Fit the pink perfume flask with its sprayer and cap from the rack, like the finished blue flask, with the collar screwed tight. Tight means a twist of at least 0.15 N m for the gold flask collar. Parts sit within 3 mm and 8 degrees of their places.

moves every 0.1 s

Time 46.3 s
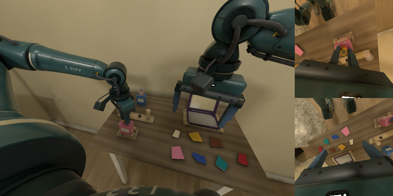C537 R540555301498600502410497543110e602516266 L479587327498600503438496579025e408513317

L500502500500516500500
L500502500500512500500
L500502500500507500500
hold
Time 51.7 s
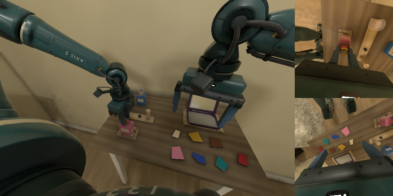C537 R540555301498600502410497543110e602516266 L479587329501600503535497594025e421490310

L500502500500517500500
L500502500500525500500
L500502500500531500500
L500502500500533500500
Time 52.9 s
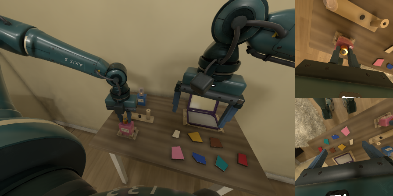C537 R540555301498600502410497543110e602516266 L480587330503600500599497484025e415499314

L500502500500532500500
L500502500500532500500
L500502500500532500500
L500501500500533500500
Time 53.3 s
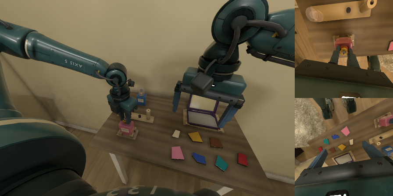C537 R540555301498600502410497543110e602516266 L481588330503600499580497440025e413502314

L500502500500533500500
L500502500500532500500
L500502500500532500500
L500501500500532500500
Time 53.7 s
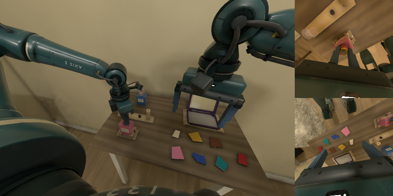C537 R540555301498600502410497543110e602516266 L481588330502600498542497409025e412504315

L500502500500532500500
L500502499500532501500
L500502499500532501500
L500501500500532500500
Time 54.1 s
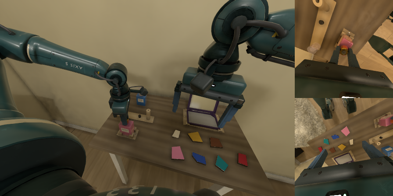C537 R540555301498600502410497543110e602516266 L481588329500600498495498400025e412506316

L500502500499532500500
L500502500499532500500
L500502499500532500500
L500501499500532500500
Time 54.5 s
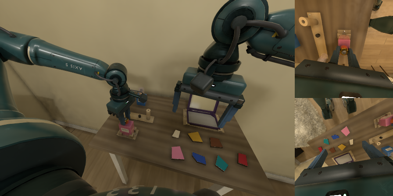C537 R540555301498600502410497543110e602516266 L481588328499600498448497414025e411507316

L500502500500532500500
L500502500499532500500
L500502499499532500500
L500501499500532500500
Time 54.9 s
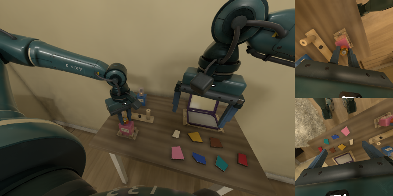C537 R540555301498600502410497543110e602516266 L481588328498600498414497449025e410509316

L500502499500532500500
L500502500500532500500
L500502500499532500500
L500501500499532500500
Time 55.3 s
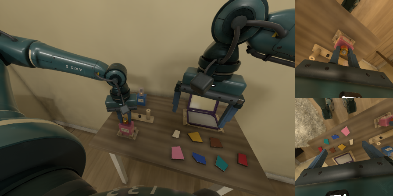C537 R540555301498600502410497543110e602516266 L480588327497600499400497495025e410510317

L500502499500532500500
L500502499500532500500
L500502500500532500500
L500501500500532500500
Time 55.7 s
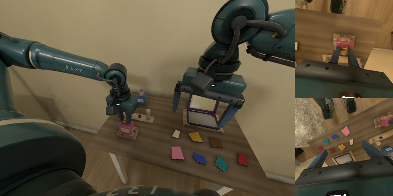C537 R540555301498600502410497543110e602516266 L480588327497600501410497543025e409511317

L500501500500532501500
L500502500500532501500
L500502500500532500500
L500502500500532500500
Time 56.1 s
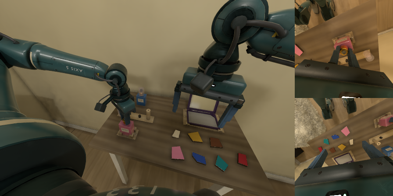C537 R540555301498600502410497543110e602516266 L479588328498600503440496580025e409512317

L500501499500528500500
L500501499500520500500
L500501500500512500500
hold
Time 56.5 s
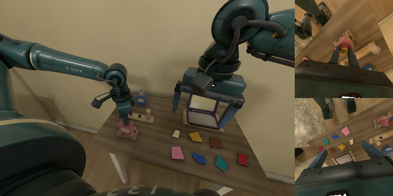C537 R540555301498600502410497543110e602516266 L479588328499600503464496593025e409513317

hold
L500500500500500500514
L500500500500500500509
hold
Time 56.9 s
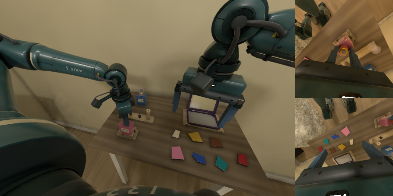C537 R540555301498600502410497543110e602516266 L479588328499600503464496593034e409513317

hold
L500500500500498500500
L500500500500490500500
L499501500500480500500
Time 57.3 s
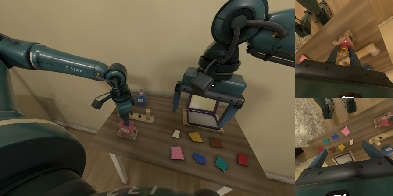C537 R540555301498600502410497543110e602516266 L479588328498600503454496589034e409512317

L499501500500468500500
L500500500500458500500
L500500500500451500500
L500500500500447500500e501497499
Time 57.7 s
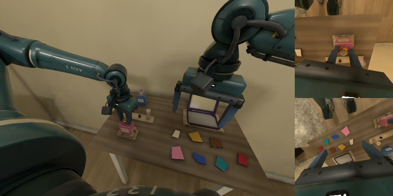C537 R540555301498600502410497543110e602516266 L479588327497600501409496542034e410510317

L500500500500445500500
L500500500500445500500
L500500500500445500500
L500500500500445499500
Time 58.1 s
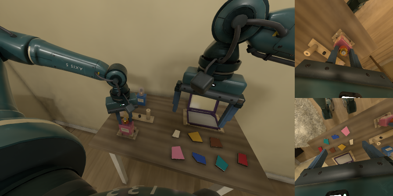C537 R540555301498600502410497543110e602516266 L481588327497600498408497461034e411507316

L500499501500445499500
L500499500500445500500e503494499
L500500500500445500500
L500501500500445500500
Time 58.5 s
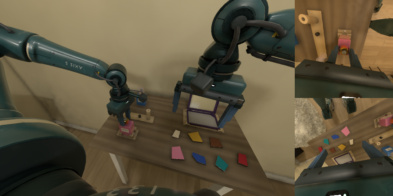C537 R540555301498600502410497543110e602516266 L481588328499600497468497405034e412504315

L500500500500445500500
L500500500500445500500
L500500500500445500500
L500500500500445500500
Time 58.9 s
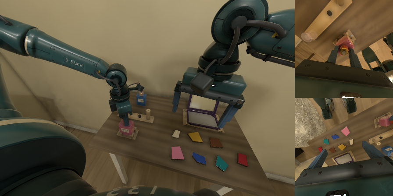C537 R540555301498600502410497543110e602516266 L481588330502600497549497413034e415499314

L500500500500445500500e507489497
L500500500500445500500
L500500500501445500500
L500500500500445500500e504495498
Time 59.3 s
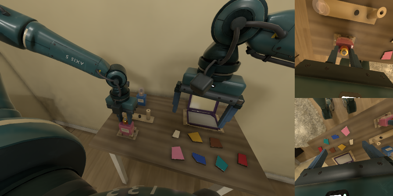C537 R540555301498600502410497543110e602516266 L480589330503600500597497477034e419494312

L500500499500445500500e501499499
L500500500500445500500e500501500
L500499500500445500500e502498499
L500500500500446500500e500501500
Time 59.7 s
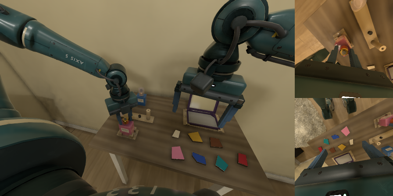C537 R540555301498600502410497543110e602516266 L479588330502600503582497557034e419493311

L500500500500451500500e501499500
L500501500500457500500
L500500500500468500500
L500500499500478500500
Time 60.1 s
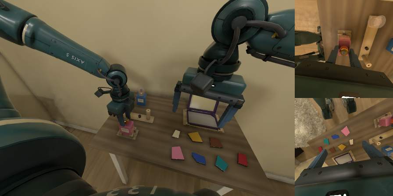C537 R540555301498600502410497543110e602516266 L478588329501600503538497593034e421491311

L500500500500489500500
hold
hold
L500500500500500500495
hold
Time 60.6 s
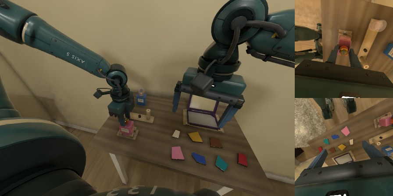C537 R540555301498600502410497543110e602516266 L478588329500600504532496595034e422490310

L500500500500500500495
L500500500500500500495
hold
L500500500500500500495
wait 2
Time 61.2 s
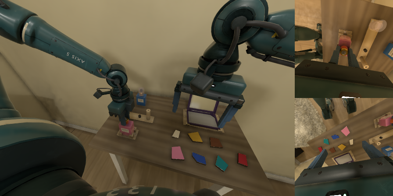C537 R540555301498600502410497543110e602516266 L478588329500600504532497595025e422490310

hold
hold
L500501500500503500500
L500501500500509500500
L500502500500517500500
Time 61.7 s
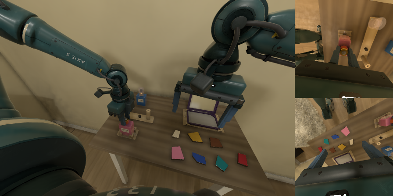C537 R540555301498600502410497543110e602516266 L478588329501600503540497591025e421491311

L500502499500526500500
L500502499500531500500
L500502499500532500500
L500502500499532500500
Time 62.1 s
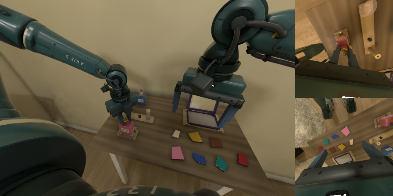C537 R540555301498600502410497543110e602516266 L479589330502600503576496564025e419494312

L500502500499533500500
L500502499500533500500
L500502499500532500500
L500502499500532500500
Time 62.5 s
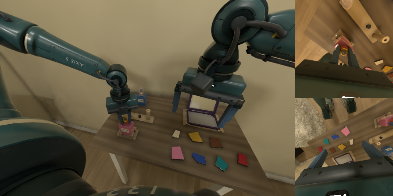C537 R540555301497600502410497543110e602516266 L479589330503600502598497521025e417497313

L500502499500532500500
L500502499500533500500
L500502499499533500500
L499502499499533500500
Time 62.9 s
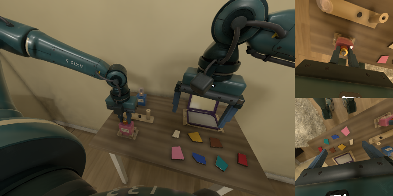C537 R540555301498600502410497543110e602516266 L480589330503600500596497473025e415500314

L499502499500532500500
L499502499500532501500
L499502499500533501500
L499502500499533500500
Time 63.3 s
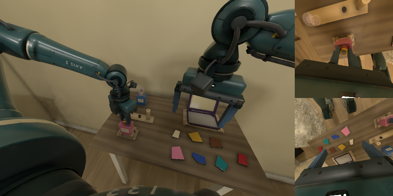C537 R540555301497600502410497543110e602516266 L481589330503600499572497430025e413502315

L499502500499532500500
L499502499500532501500
L499502499500533501500
L499502500500533500500
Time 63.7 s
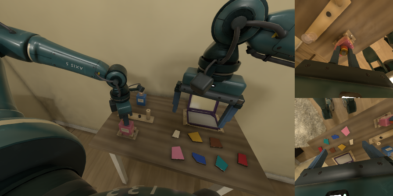C537 R540555301497600502410497543110e602516266 L481589329502600498531497405025e412504315

L499502500500532500500
L499503500500532501500
L499502500500533501500
L499502500500533500500
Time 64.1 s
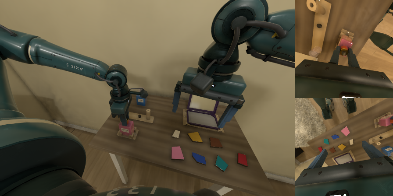C537 R540555301497600502410497543110e602516266 L481589329500600497483497402025e412506316

L499502500500532500500
L499502500500532500500
L499502500500533501500
L499502500500533501500
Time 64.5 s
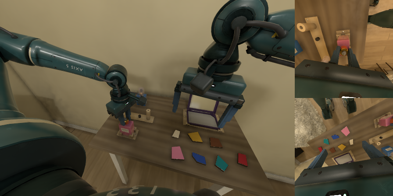C537 R540555301497600502410497543110e602516266 L481589328498600498439497421025e411508316

L499502500500532500500
L499503500500532500500
L499502500500533500500
L499502500500533501500
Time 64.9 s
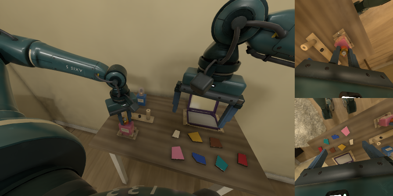C537 R540555301497600502410497543110e602516266 L481589327498600499409497459025e410509317

L499502500500533501500
L499502500500533500500
L500502500500532500500
L500502500500532501500
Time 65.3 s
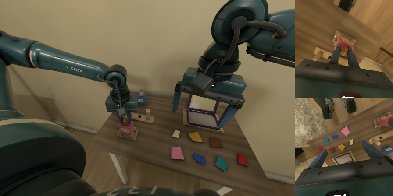C537 R540555301498600502410497543110e602516266 L480589327497600500400497506025e410510317

L500502500500533501500
L500502500499533500500
L499502500499532500500
L500502500500532500500
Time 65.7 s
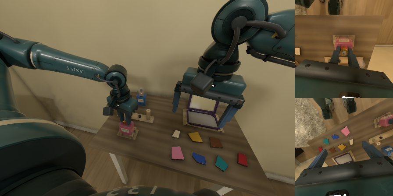C537 R540555301498600502410497543110e602516266 L479589327497600501415497553025e409511317

L500502500500533500500
L500502500500533500500
L500502500500532500500
L500502500500528500500
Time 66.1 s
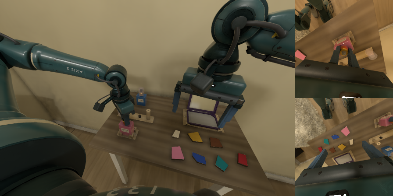C537 R540555301498600502410497543110e602516266 L479589328498600503449497586025e409512317

L500502500500521500500
L500502500500513500500
hold
hold
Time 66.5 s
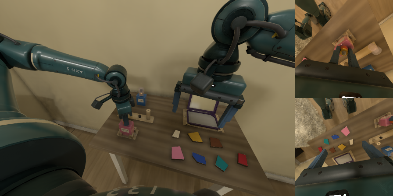C537 R540555301498600502410497543110e602516266 L479589328499600503463497593025e409513317

L500500500500500500515
L500500500500500500509
hold
hold
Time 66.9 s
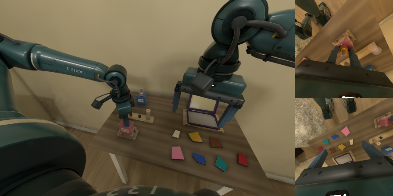C537 R540555301498600502410497543110e602516266 L479589328499600503463497593034e409512317

L500500500500499500500
L500500500500493500500
L500500500500484500500
L500500499500471500500
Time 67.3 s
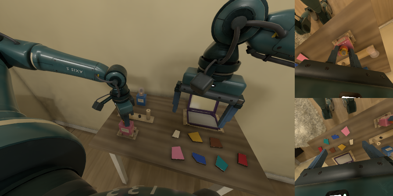C537 R540555301498600502410497543110e602516266 L479589328498600503447497585034e409512317

L500500499500459500500
L500500500500451500500
L500500500500447500500e502496500
L500500500500445500500
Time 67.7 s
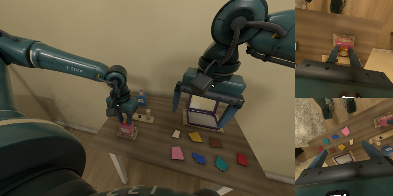C537 R540555301498600502410497543110e602516266 L480589327497600501404497526034e410510317

L500500500500445500500
L500500501500445500500
L500500501500445500500
L500500500500444500500
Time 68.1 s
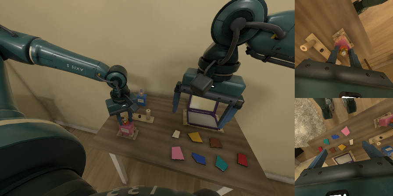C537 R540555301498600502410497543110e602516266 L481589328497600498416497446034e412507316

L500500500500444500500e502494497
L500500500500445500500
L500499500501445500500
L500499500501445500500
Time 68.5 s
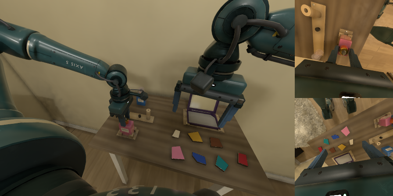C537 R540555301498600502410497543110e602516266 L481589329500600497485497401034e414502315

L501500500500445499500
L500500500500445499500e505491498
L500500500500445500500
L500500500500445500500
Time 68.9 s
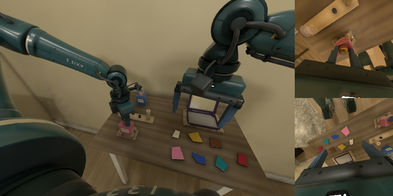C537 R540555301498600502410497543110e602516266 L481589330502600498563497422034e416498314

L500501500500445500500
L500500500500445500500e508490496
L500500500500445500500e502498498
L500500500500445500500e501499499
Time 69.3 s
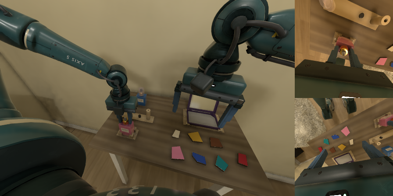C537 R540555301498600502410497543110e602516266 L480589330503600500600497495034e419494312

L500500500500445500500e500500500
L500500500500449500500e502497500
L500500500500454500500e499502501
L500500500500465500500
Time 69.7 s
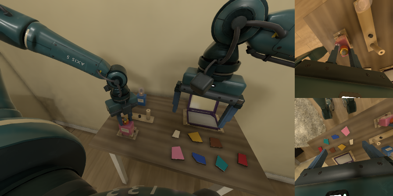C537 R540555301498600502410497543110e602516266 L479589330502600502578497563034e419494312

L500501500500477500500
L500500500500489500500e501499500
hold
L500500500500500500500
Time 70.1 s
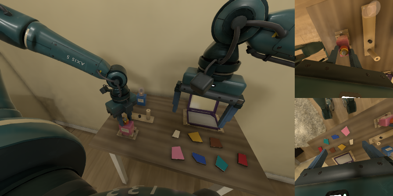C537 R540555301498600502410497543110e602516266 L479589329502600503567497574034e419493312

L500500500500500500493
hold
L500500500500500500493
hold
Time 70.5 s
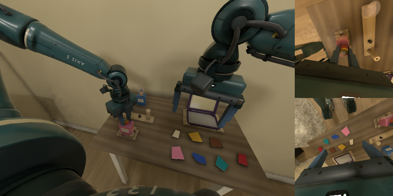C537 R540555301498600502410497543110e602516266 L479589329502600503567497574025e419493312

L500500500500500500493
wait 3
L500501500500503500500
L500501500500508500500
L500502500500513500500
